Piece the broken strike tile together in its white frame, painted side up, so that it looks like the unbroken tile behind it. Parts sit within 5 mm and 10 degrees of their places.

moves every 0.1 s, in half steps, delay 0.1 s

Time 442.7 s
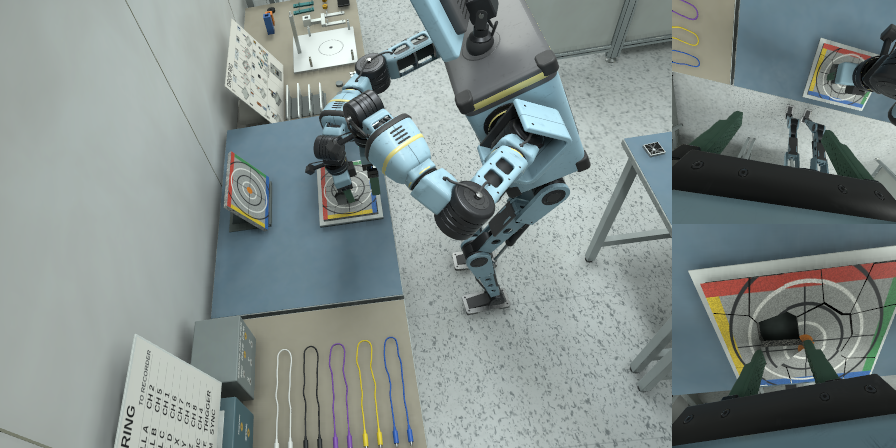C554 R464817505513599502481501598054e491758573 L487750465500600501493499600110e534721409

R500508500
R500506500
R500504500
hold
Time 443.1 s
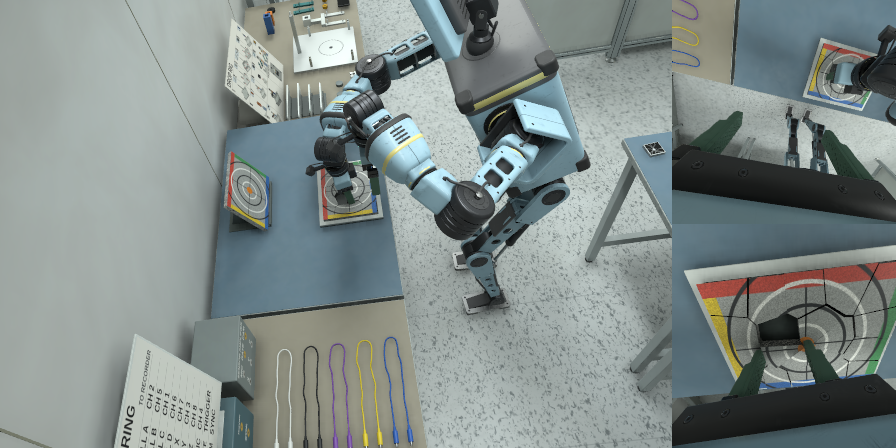C554 R464818505513599502481501598054e491759573 L487750465500600501493499600110e534721409

hold
R500500500500500500510
R500500500500500500509
hold
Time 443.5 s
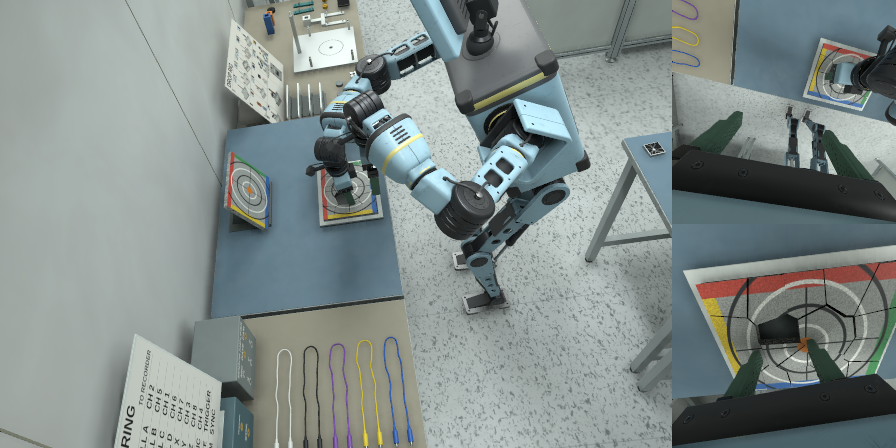C554 R464818505513599502481501598063e491759573 L487750465500600501493499600110e534721409

R500490500
R500472500
R499450502501500502500
R499432502501500504500e493458510
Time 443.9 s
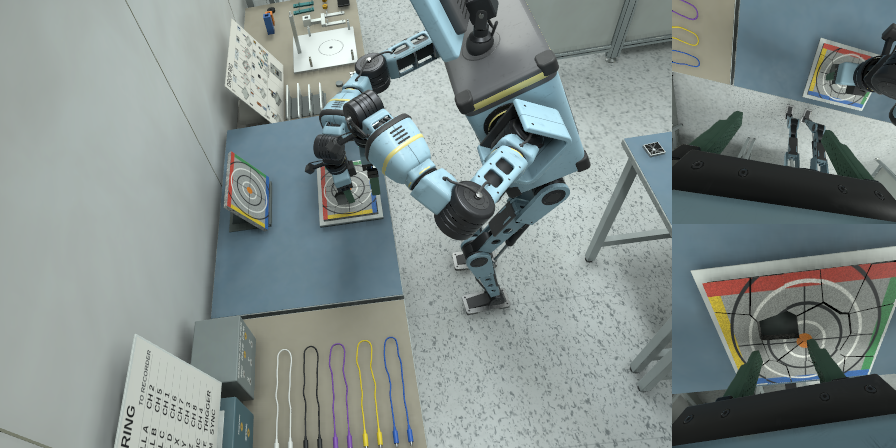C554 R464812505513599502481500598063e490756573 L487750465500600501493499600110e534721409

R503434530498498506500e482460547
R510448570498496506500e474472592
R516466599498494506500
R519486615499492504500
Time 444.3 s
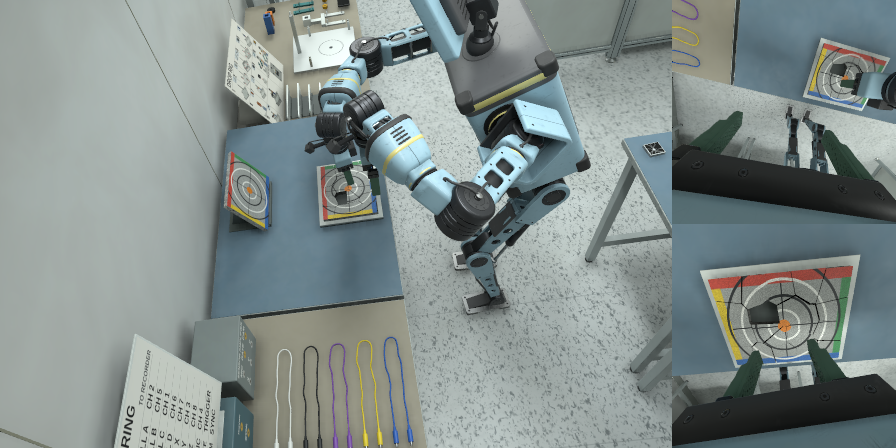C554 R466801518507600501478500598063e486750590 L487750465500600501493499600110e534722409

R521498622499490502500
R523500624499490502500e506502630
R523500622499490502500e518498627
R523502624501490502500e528500621
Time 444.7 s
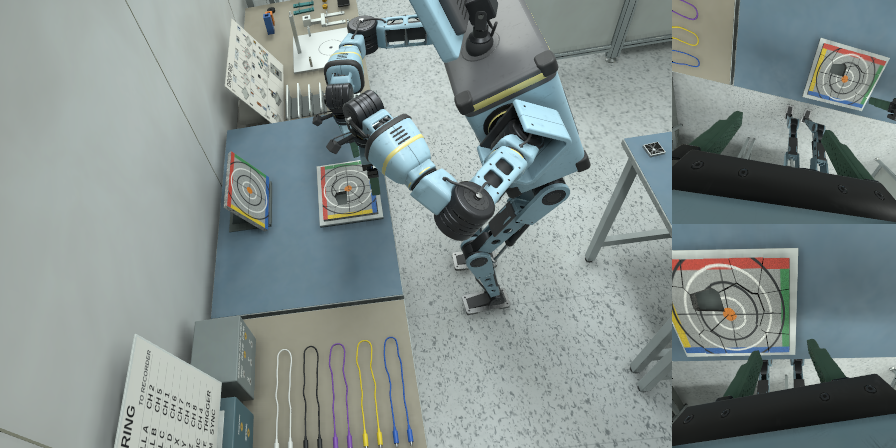C554 R471800545504600501471501596063e487750619 L487750465500600501493499600110e534722409

R523502624502490501500e538502621
R523502624500492500500e548502617
R523502624499492502500e559500614
R525502625499490502500e570500612
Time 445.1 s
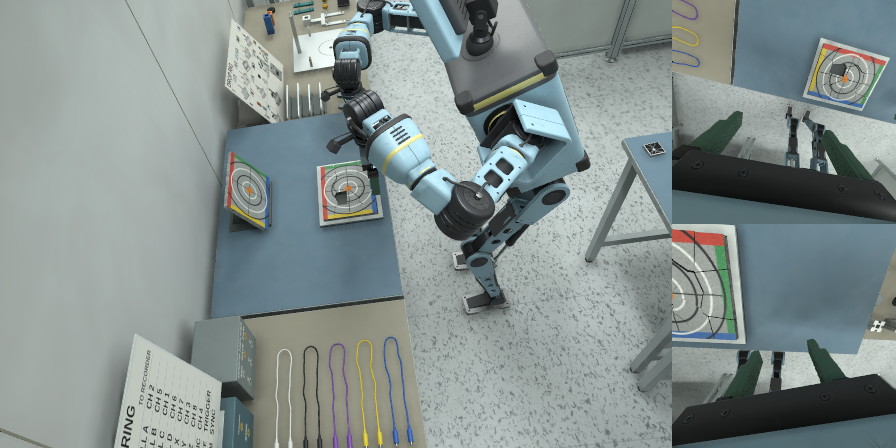C554 R476800572502600500465500594063e497750645 L487750465500600501493499600110e534722409

R523500622499490502500e579498604
R525502623499490502500
R532502621499490502500
R541506617500490500500
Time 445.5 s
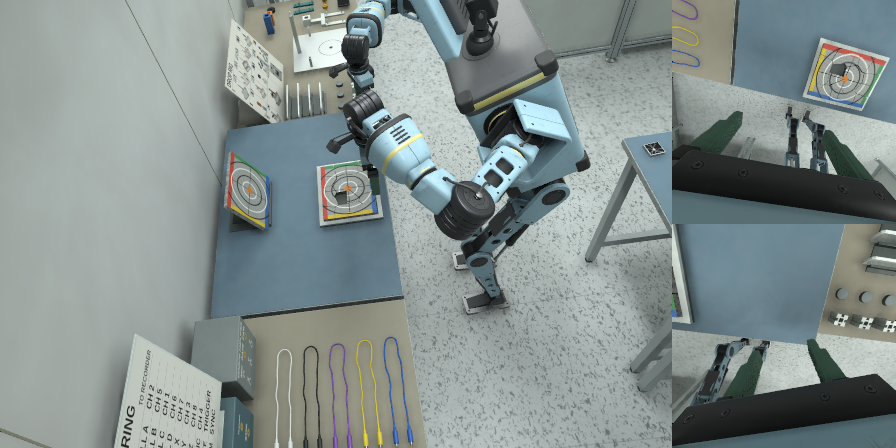C554 R482800599500600499457501590063e517750667 L487750465500600501493499600110e534722409

R554508611502490501500
R568510600502488501500
R578514593500488500500
R586516589500488500500
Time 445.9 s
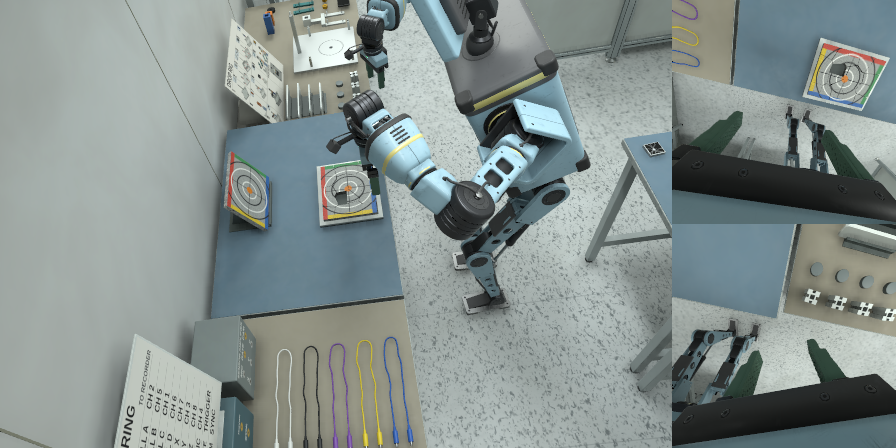C554 R496803621499600499450500586063e545749681 L487750465500600501493499600110e534722409

R588518588501488498500
R588518588501488498500e650484508
R585534578502488501500e642488493
R577560563500486500500e621484487
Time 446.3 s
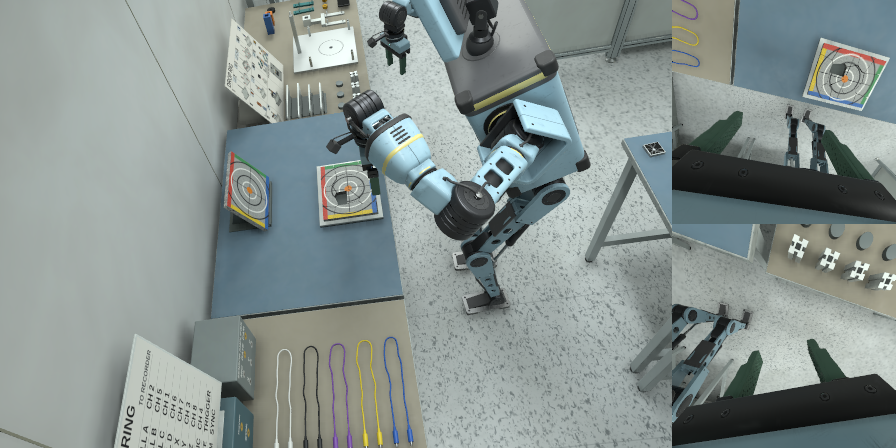C554 R516808640499600499442500581063e579746684 L487750465500600501493499600110e534722409

R562584544501488498500e575484487
R542606519502490499500e520490498
R527618500502492501500e475502505
R517620491500492500500e449516509
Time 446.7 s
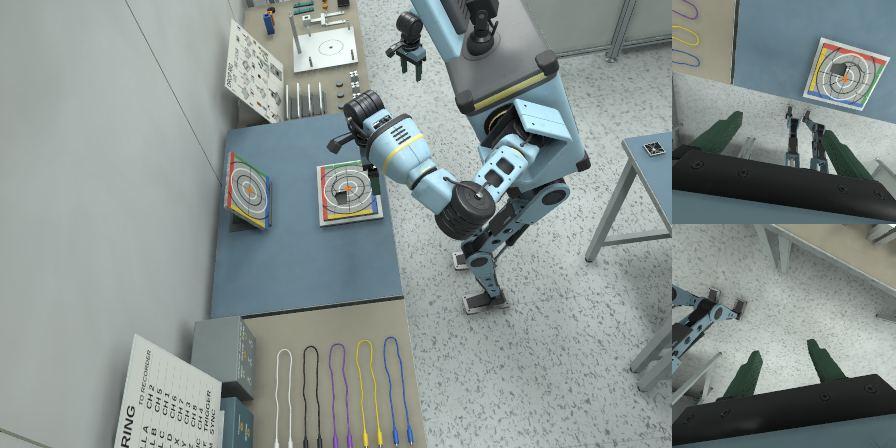C554 R526830645499600500435500576063e585744683 L487749465500600501493499600110e534721409

R516622488500492500500
R515620486500494500500
R515620486500494500500
R514620488499492502500
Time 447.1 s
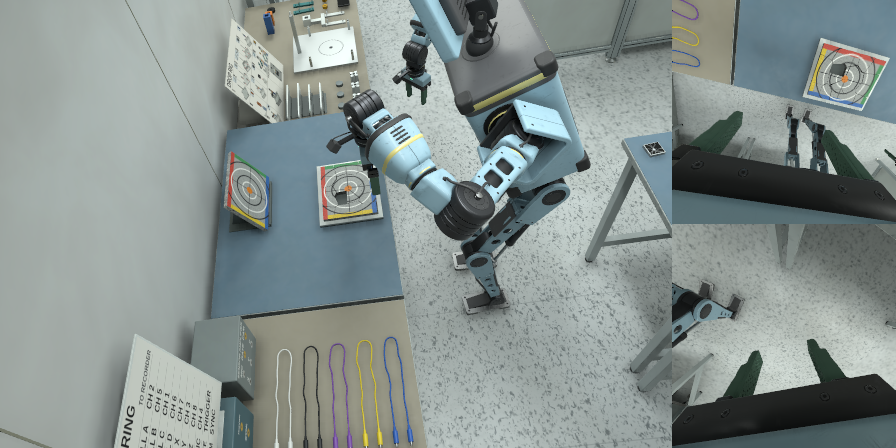C554 R529858642500600500431500572063e567751685 L487749465500600501493499600110e534722409

R514610488499494502500
R514592488500496500500
R509570490500496500500
R506550494
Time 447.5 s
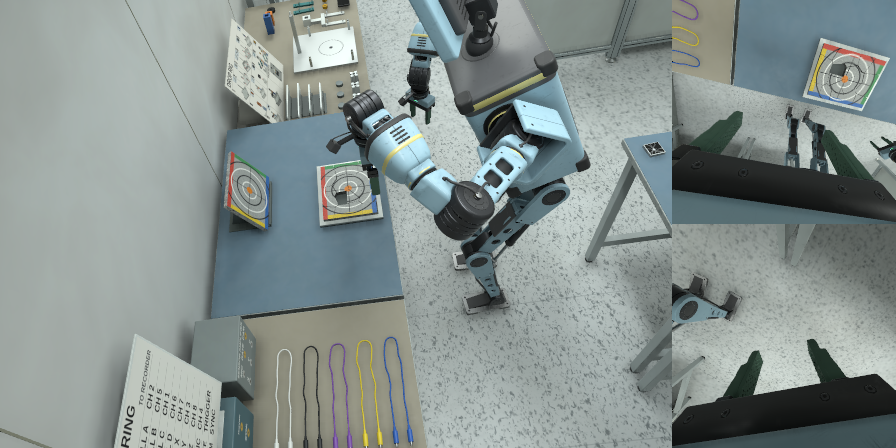C554 R532879640500600499428500570063e550762681 L487750465500600501493499600110e534722409

R503530497500498500500
hold
R500500500
hold
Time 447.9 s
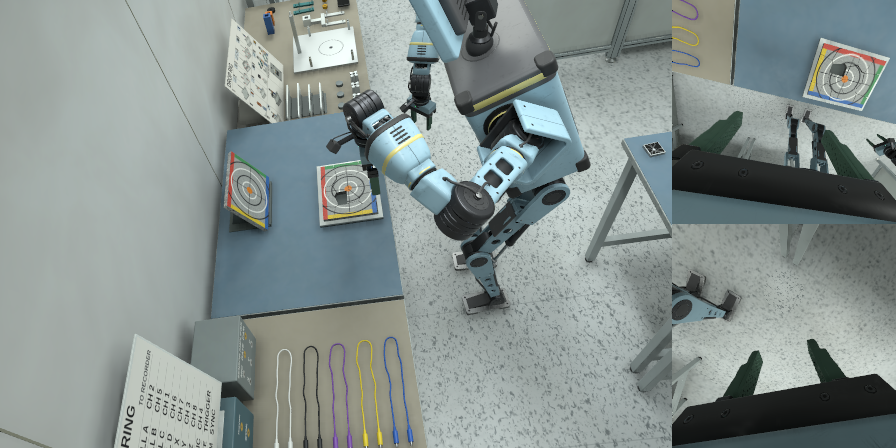C554 R533883639500600499428500569063e547764680 L487750465500600501493499600110e534722409

R500500500
R498504493497496503500
R493510483491490510500
R487516467480484519500
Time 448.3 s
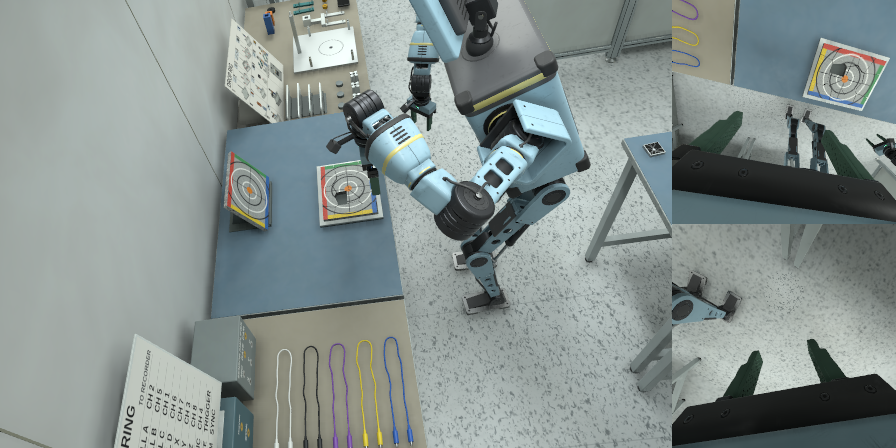C554 R532884637496600496425500566063e547765680 L487750465500600501493499600110e534722409

R484524451470476524500
R485526447465474525500
R488522450466476521500
R491518455468478517500
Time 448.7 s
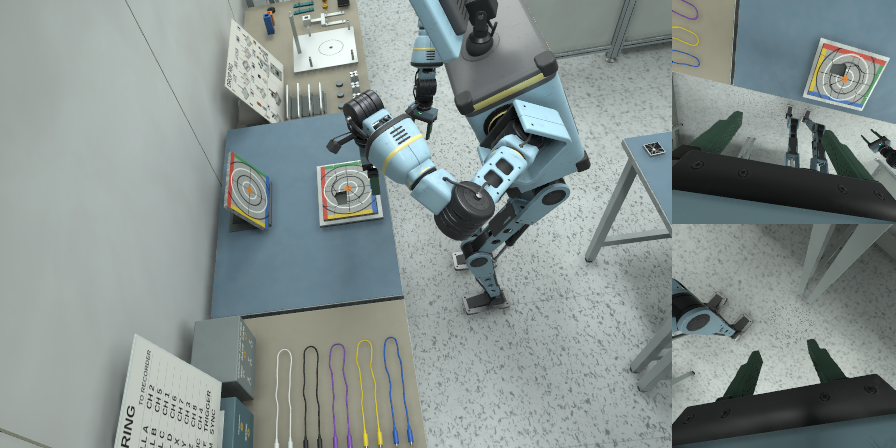C554 R529888628483595474415500553063e548769679 L487750465500600501493499600110e534722409

R491514460473480515500
R495512467478484512500
R496508480485490508500
hold
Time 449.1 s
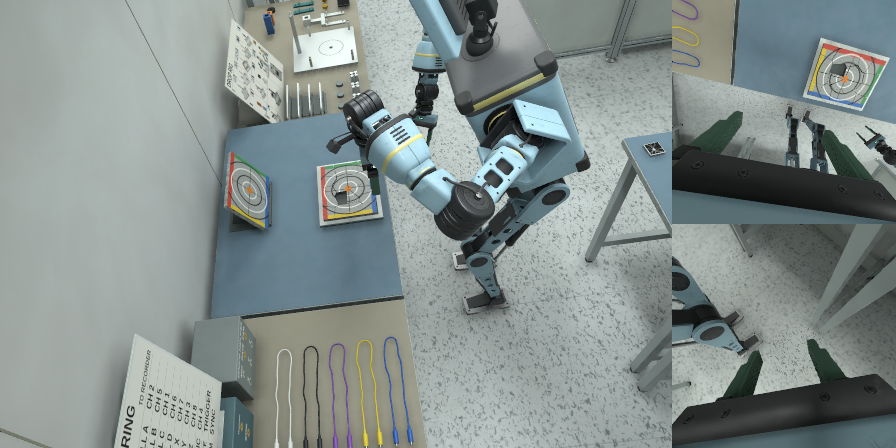C554 R527891620479586454409500541063e553776678 L487750465500600501493499600110e534722409

R499500498498500501500
hold
R500500500
hold
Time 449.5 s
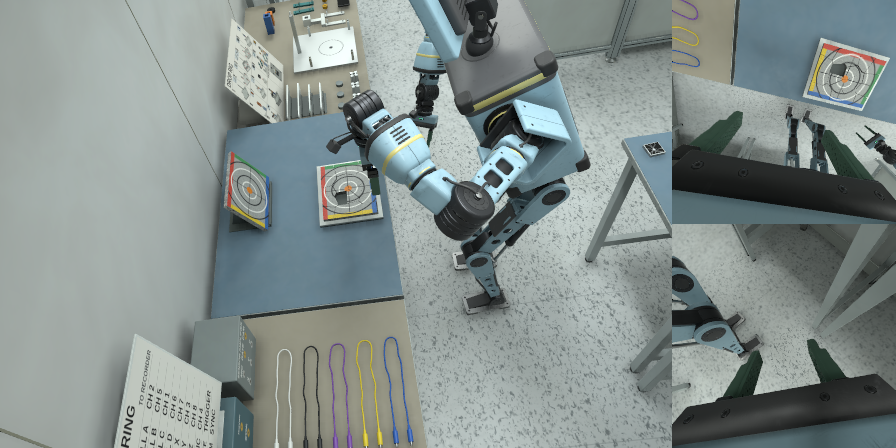C554 R527892620479585452408500540063e555777678 L487750465500600501493499600110e534722409

R499496496496500501500
R497488491488500505500
R497484491485500508500
R495480488481498509500e544508501
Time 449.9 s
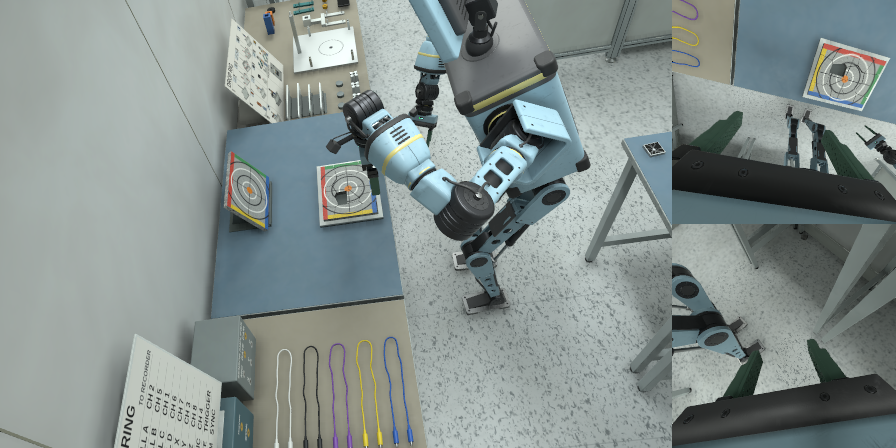C554 R527889618477581446408500540063e561778679 L487750465500600501493499600110e534722409

R492474485476498509500e538508499
R489472482473500513500e537510497
R489460476461498517500e540516493
R481438465442496524500e545532484
